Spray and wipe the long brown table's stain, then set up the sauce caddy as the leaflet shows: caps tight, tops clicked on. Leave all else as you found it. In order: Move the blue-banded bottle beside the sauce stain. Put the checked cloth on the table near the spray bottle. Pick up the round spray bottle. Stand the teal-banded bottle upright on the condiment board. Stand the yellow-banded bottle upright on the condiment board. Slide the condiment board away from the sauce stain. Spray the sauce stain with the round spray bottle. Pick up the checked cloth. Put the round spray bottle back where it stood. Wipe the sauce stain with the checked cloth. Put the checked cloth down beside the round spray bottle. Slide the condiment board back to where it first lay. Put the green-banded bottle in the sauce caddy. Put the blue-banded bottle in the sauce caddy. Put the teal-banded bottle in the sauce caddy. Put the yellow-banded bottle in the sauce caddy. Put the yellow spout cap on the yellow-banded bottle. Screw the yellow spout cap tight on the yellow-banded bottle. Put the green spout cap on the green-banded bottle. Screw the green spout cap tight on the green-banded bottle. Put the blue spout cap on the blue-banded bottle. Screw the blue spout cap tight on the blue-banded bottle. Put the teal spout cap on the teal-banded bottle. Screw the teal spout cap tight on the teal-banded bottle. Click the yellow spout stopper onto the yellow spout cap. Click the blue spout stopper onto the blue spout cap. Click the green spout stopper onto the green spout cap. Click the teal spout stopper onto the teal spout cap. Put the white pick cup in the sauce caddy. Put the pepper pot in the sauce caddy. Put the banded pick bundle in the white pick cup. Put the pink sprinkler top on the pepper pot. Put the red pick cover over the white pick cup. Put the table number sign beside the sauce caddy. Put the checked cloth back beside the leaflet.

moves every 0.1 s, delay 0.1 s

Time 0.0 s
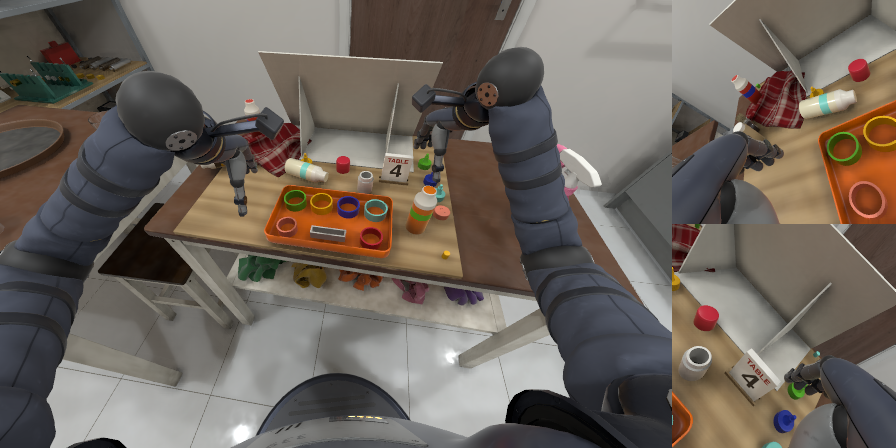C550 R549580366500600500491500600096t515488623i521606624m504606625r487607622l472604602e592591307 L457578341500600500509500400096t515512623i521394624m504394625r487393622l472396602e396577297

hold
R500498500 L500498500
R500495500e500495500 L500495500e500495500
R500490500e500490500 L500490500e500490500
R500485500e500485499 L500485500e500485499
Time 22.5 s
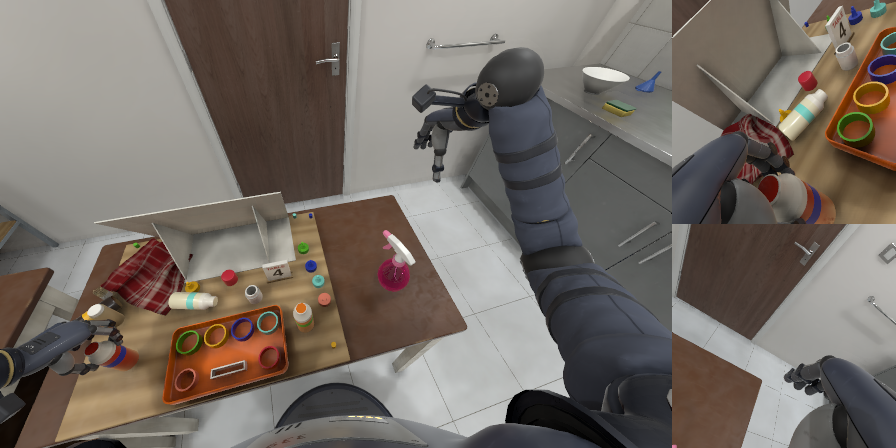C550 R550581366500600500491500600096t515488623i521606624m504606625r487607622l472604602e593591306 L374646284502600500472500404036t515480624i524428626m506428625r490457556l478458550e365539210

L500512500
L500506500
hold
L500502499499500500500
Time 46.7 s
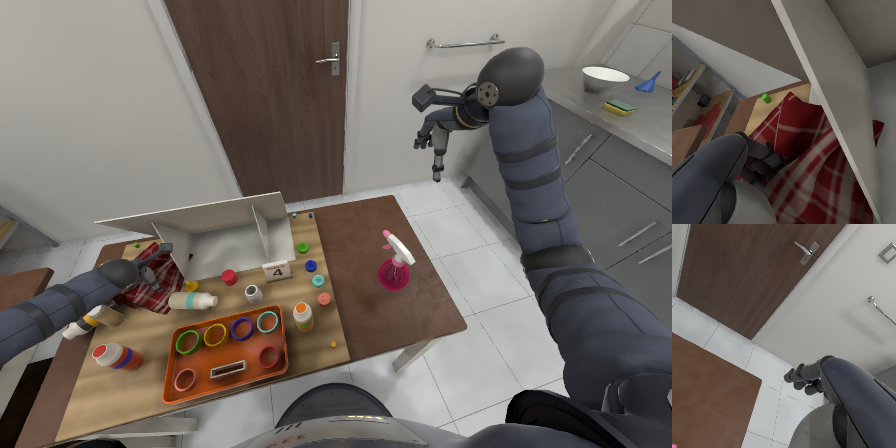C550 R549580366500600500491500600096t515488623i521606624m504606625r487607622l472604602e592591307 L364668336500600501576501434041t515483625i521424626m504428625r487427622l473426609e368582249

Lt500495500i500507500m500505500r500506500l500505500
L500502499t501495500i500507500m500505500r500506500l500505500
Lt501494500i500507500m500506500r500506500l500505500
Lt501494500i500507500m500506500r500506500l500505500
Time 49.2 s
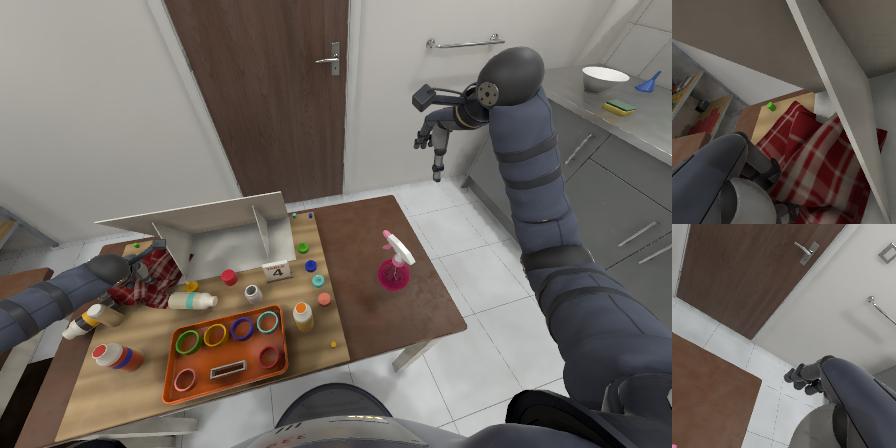C550 R550580366500600500491500600096t515488623i521606624m504606625r487607622l472604602e592591307 L363661336500600500572500431000t515463624i521448626m503450626r487453622l473451610e366579247

L495483500500512500500
L495483500500512500500
L495482501500512500500t502477491i498514494
L496483501500512500500
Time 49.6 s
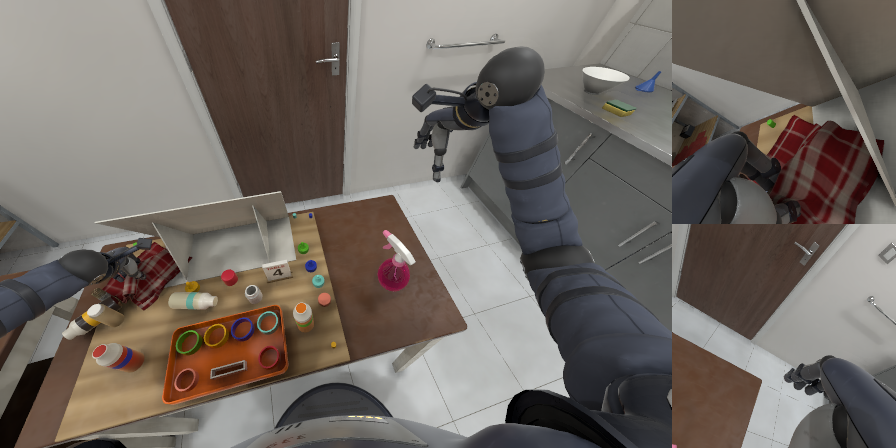C550 R550580366500600500491500600096t515488623i521606624m504606625r487607622l472604602e593591307 L361654336500600500559500419000t516463624i522449626m504450626r487453622l473451610e364573244

L497489500500508500500
L499496500
L500499500
hold
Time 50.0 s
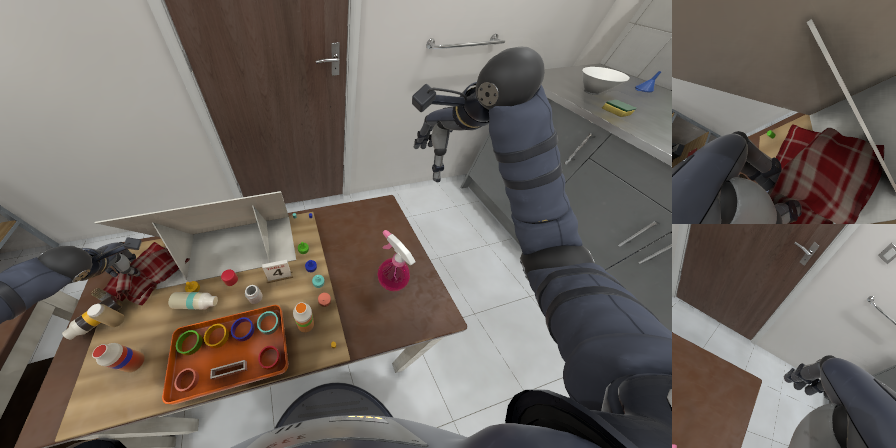C550 R550580366500600500491500600096t515488623i521606624m504606625r487607622l472604602e593591307 L360650337500600500551500414000t517463624i523449626m504450626r487453622l473451610e363569242

hold
hold
hold
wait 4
L504495497500501500500
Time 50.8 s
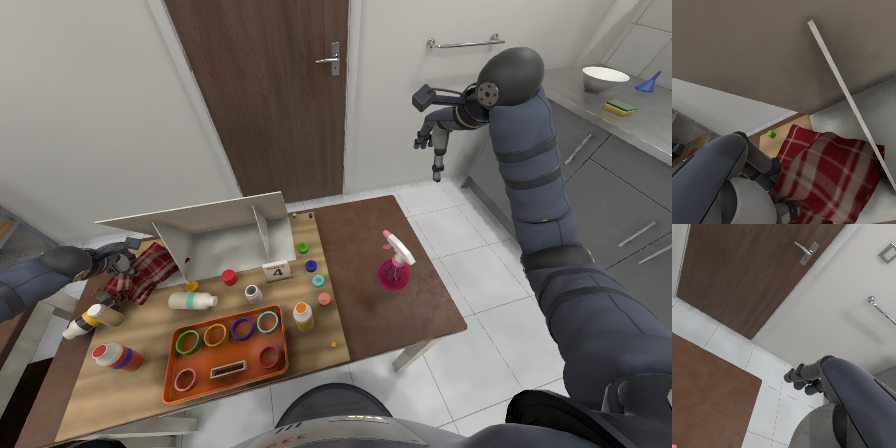C550 R550580366500600500491500600096t515488623i521606624m504606625r487607622l472604602e593591307 L360650337500600500551500414000t517463624i523449626m504450626r487453622l473451610e363569242

L508490495500502499500
L509487494500502499500
L509487494500502500500
L509488493500502500500
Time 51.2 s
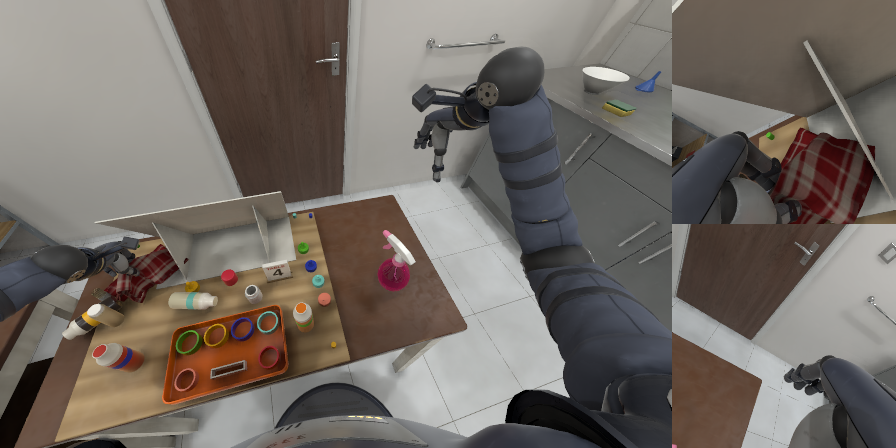C550 R550580366500600500491500600096t515488623i521606624m504606625r487607622l472604602e593591307 L363646335500600500549500413000t517463624i523449626m504450626r487453622l473451610e362566240

L509489493
L509489492
L509490491500501500500
L509491489
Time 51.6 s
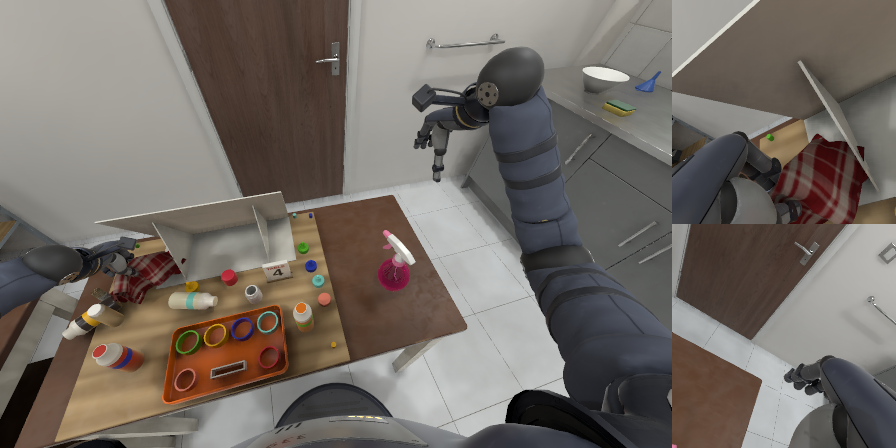C550 R550580366500600500491500600096t515488623i521606624m504606625r487607622l472604602e593591307 L367641331500600500548500412000t517463624i523449626m504450626r487453622l473451610e361562237

L509492489
L508492488
L508493488
L508493488
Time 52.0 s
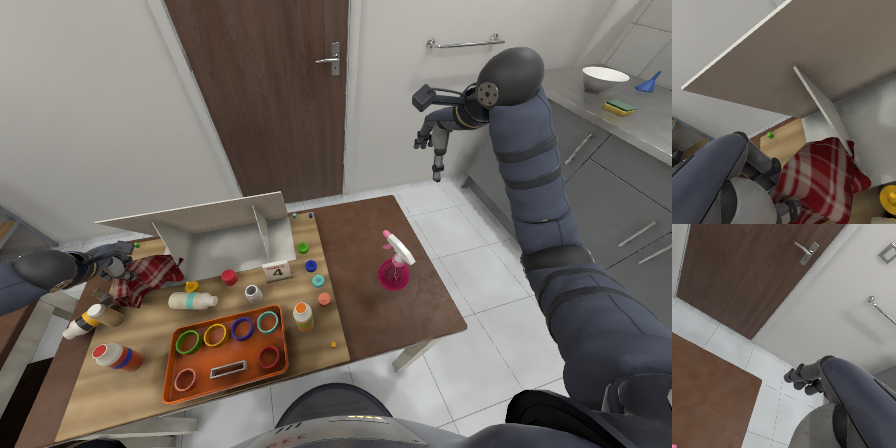C550 R550580366500600500491500600096t515488623i521606624m504606625r487607622l472604602e593591307 L371638326500600500548500412000t517463624i523449626m504450626r487453622l473451610e361558234

L508493489499501499500
L505495493
L502498498500500500500
hold
